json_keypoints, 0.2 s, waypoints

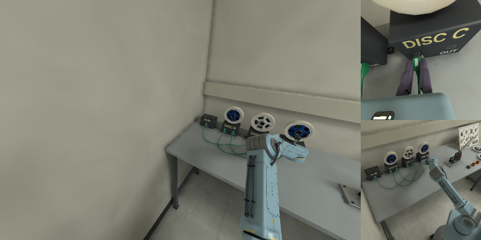R 650 -508 47, 70 -46 -54, -55 -84 0, 15. Base. Camera 31 186 626, 87 1 -50, 1 -100 0
{"arm": {"points": [565.9, -452.4, 112.3, 659.8, -493.1, 47.2, 640.8, -522.2, 47.3]}, "base": [0.0, 0.0, 0.000]}

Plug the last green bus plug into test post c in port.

{"arm": {"points": [571.8, -456.4, 112.2, 661.8, -503.2, 47.2, 650.8, -519.9, 47.2]}, "base": [-0.1, 0.1, 0.000]}
